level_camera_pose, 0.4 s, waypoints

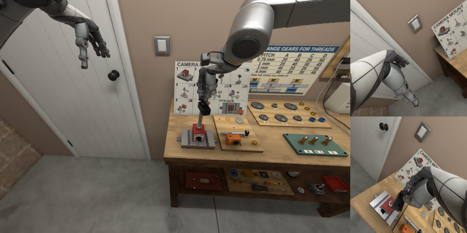R 107 247 410, -1 100 0, -22 0 97, 11, tips 17 38 133, 25 65 135, 6 65 134, -11 43 67. L -262 131 460, 0 100 0, -5 0 -100, 104, tips 9 10 133, 25 -112 135, 7 -113 135, -11 -113 131. Base. Camera 485, 0 64 77, 100 0 0
R527562352499600500478500597011t500500500i500500500m500500500r500500500 L434533365500600500495500400104t500500500i500500500m500500500r500500500 B500500500

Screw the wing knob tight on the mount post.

R526562353500600500567500574000t502525490i498485495m499486494r500501495
